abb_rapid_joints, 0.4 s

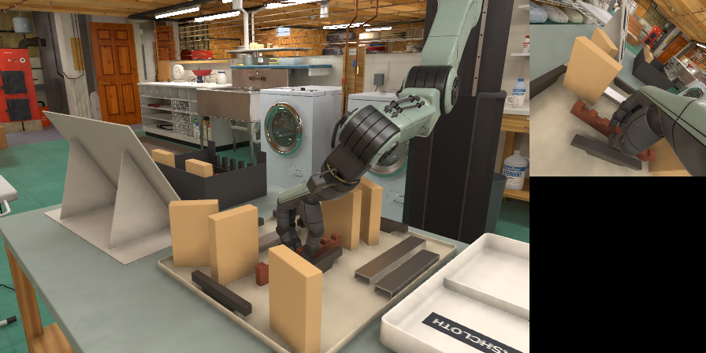R joints 8 40 49 -36 -99 104, 673 -208 36, 0 0 -100, -42 -91 0, 9, tips 20 41 148, 31 69 150, 8 69 150, -14 49 78. Torso joints 738. Base. Camera 1277 38 370, -85 -45 -28, -46 89 -2
MoveAbsJ [8.0,40.4,48.9,-35.6,-99.4,104.1], vmax, fine, tool0;
g_MoveTo 9.0;
Set_thumb [19.6,41.2,148.0];
Set_index [30.7,69.2,149.9];
Set_middle [8.3,69.4,149.6];
Set_ring [-13.8,48.7,77.7];
Set_torso [737.6];
Set_base [0.0,0.0,0.0];

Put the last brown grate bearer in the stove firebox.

MoveAbsJ [8.0,40.3,50.0,-35.7,-100.2,103.6], vmax, fine, tool0;
g_MoveTo 0.0;
Set_thumb [23.6,71.7,136.2];
Set_index [27.8,54.7,143.9];
Set_middle [6.9,54.0,142.6];
Set_ring [-13.8,48.6,73.3];
Set_base [0.3,0.0,0.0];
